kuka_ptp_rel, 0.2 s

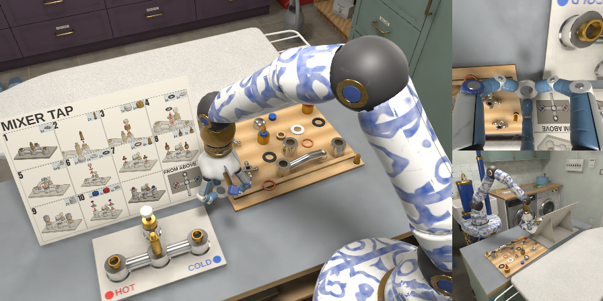R joints -36 31 -3 103 3 45 -28, 449 254 70, 1 0 -100, 51 86 1, 31, tips 0 -25 132, 19 11 132, -20 11 132. Torso joints 531. Base. Camera -121 432 853, 64 -22 -73, -35 -94 -3

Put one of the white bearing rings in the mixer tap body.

PTP_REL {A1 -3.74, A2 -1.46, A3 2.01, A4 -1.15, A5 -1.59, A6 2.79, A7 0.57}
GRIP(16.1)
